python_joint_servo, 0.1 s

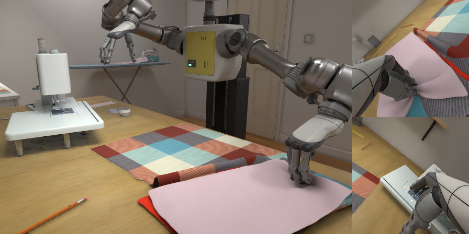R joints 100 31 -66 87 -113 91 -105, 619 78 270, 0 0 -100, 100 0 0, 104, tips 9 -10 133, 25 112 135, 7 113 135, -11 113 131. L joints 20 66 11 60 78 -75 -41, 552 769 31, 0 0 -100, -97 24 0, 0, tips 17 -44 135, 26 -56 136, 7 -53 136, -11 -51 131. Torso joints 605. Camera 1134 1018 324, -62 -74 -26, -77 64 0
right.servo_j([1.742, 0.540, -1.145, 1.517, -1.980, 1.593, -1.834])
right.gripper.move(0.104)
right.move_thumb(0.009, -0.010, 0.133)
right.move_index(0.025, 0.112, 0.135)
right.move_middle(0.007, 0.113, 0.135)
right.move_ring(-0.011, 0.113, 0.131)
left.servo_j([0.341, 1.145, 0.199, 1.048, 1.364, -1.307, -0.716])
left.gripper.move(0.000)
left.move_thumb(0.017, -0.044, 0.135)
left.move_index(0.026, -0.056, 0.136)
left.move_middle(0.007, -0.053, 0.136)
left.move_ring(-0.011, -0.051, 0.131)
torso.move(0.605)

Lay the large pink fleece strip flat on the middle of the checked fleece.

left.servo_j([0.346, 1.153, 0.200, 1.052, 1.367, -1.316, -0.709])
left.move_thumb(0.024, -0.089, 0.108)
left.move_index(0.018, -0.029, 0.122)
left.move_middle(0.005, -0.040, 0.128)
left.move_ring(-0.011, -0.052, 0.132)
